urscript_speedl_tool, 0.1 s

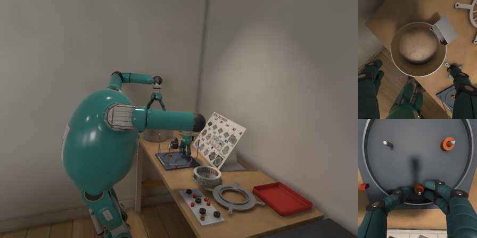R 84 584 1304, -1 100 3, -41 -3 91, 24, tips 0 -21 145, 12 21 146, -12 20 147. L -148 390 1667, 1 100 0, 95 -1 -32, 126, tips 0 75 145, 12 -74 147, -12 -74 147. Base. Camera 615, 2 25 97, 100 -8 0

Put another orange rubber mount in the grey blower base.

speedl(in_tool([0.001, 0.002, -0.009, 0.00, 0.00, 0.00]), a=5) # right
rq_move(199) # right
set_thumb([0.000, 0.000, 0.000]) # right
set_index([0.000, 0.000, 0.000]) # right
set_middle([0.000, 0.000, 0.000]) # right
speedl(in_tool([0.000, 0.000, 0.000, 0.00, 0.00, 0.00]), a=5) # left
rq_move(0) # left
set_thumb([0.000, 0.000, 0.000]) # left
set_index([0.000, 0.000, 0.000]) # left
set_middle([0.000, 0.000, 0.000]) # left
set_base([0.000, 0.000, 0.00])
